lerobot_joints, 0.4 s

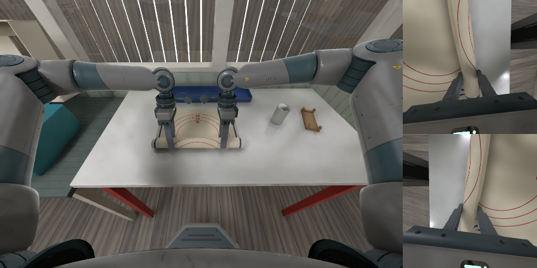R joints 102 27 -107 106 -67 80 -16, 496 -92 867, -28 0 -96, 96 0 -28, 43. L joints 98 32 -102 109 109 -85 -15, 493 129 867, -28 0 -96, -96 -2 28, 43. Torso joints 612. Base. Head 0 49. Camera 134 0 1334, 66 0 -75, 0 -100 0
{"right_j1.pos": 101.5, "right_j2.pos": 26.7, "right_j3.pos": -107.3, "right_j4.pos": 106.4, "right_j5.pos": -67.2, "right_j6.pos": 79.8, "right_j7.pos": -16.4, "right_grip.pos": 34, "left_j1.pos": 97.6, "left_j2.pos": 32.4, "left_j3.pos": -101.8, "left_j4.pos": 108.9, "left_j5.pos": 109.3, "left_j6.pos": -85.1, "left_j7.pos": -15.4, "left_grip.pos": 34, "t1.pos": 611.9, "forward.pos": 0.0, "left.pos": 0.0, "turn_left.pos": 0.0, "pan.pos": 0.0, "tilt.pos": 48.8}

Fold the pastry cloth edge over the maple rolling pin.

{"right_j1.pos": 97.3, "right_j2.pos": 23.6, "right_j3.pos": -106.2, "right_j4.pos": 93.0, "right_j5.pos": -56.5, "right_j6.pos": 89.1, "right_j7.pos": -26.1, "right_grip.pos": 30, "left_j1.pos": 94.5, "left_j2.pos": 28.9, "left_j3.pos": -101.8, "left_j4.pos": 95.7, "left_j5.pos": 120.1, "left_j6.pos": -92.6, "left_j7.pos": -24.8, "left_grip.pos": 31, "t1.pos": 611.6, "forward.pos": 0.0, "left.pos": 0.0, "turn_left.pos": 0.0, "pan.pos": 0.0, "tilt.pos": 48.7}
